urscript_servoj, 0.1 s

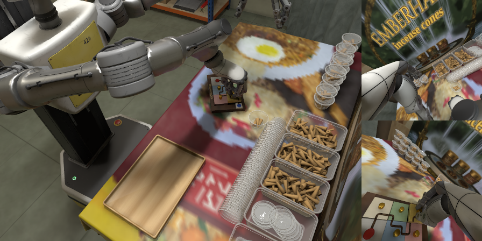R joints 112 15 -94 81 -107 67 -90, 589 190 55, 4 0 -100, 99 11 4, 2, tips 17 40 134, 26 60 136, 7 56 135, -11 47 60. L joints 84 63 -37 113 77 -106 62, 625 231 324, 0 0 -100, -100 0 0, 104, tips 9 10 133, 25 -112 135, 7 -113 135, -11 -113 131. Torso joints 467. Camera 772 -470 754, -33 53 -78, 89 45 -8
servoj([1.9608, 0.2629, -1.6407, 1.4054, -1.8611, 1.1660, -1.5718]) # right
rq_move(251) # right
set_thumb([0.017, 0.040, 0.134]) # right
set_index([0.026, 0.060, 0.136]) # right
set_middle([0.007, 0.056, 0.135]) # right
set_ring([-0.011, 0.047, 0.060]) # right
servoj([1.4604, 1.0941, -0.6450, 1.9805, 1.3375, -1.8447, 1.0861]) # left
rq_move(0) # left
set_thumb([0.009, 0.010, 0.133]) # left
set_index([0.025, -0.112, 0.135]) # left
set_middle([0.007, -0.113, 0.135]) # left
set_ring([-0.011, -0.113, 0.131]) # left
set_torso([0.467])

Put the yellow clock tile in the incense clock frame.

servoj([1.9599, 0.2609, -1.6404, 1.4009, -1.8606, 1.1651, -1.5743]) # right
rq_move(255) # right
set_thumb([0.014, 0.049, 0.131]) # right
set_index([0.023, 0.049, 0.132]) # right
set_ring([-0.011, 0.046, 0.061]) # right
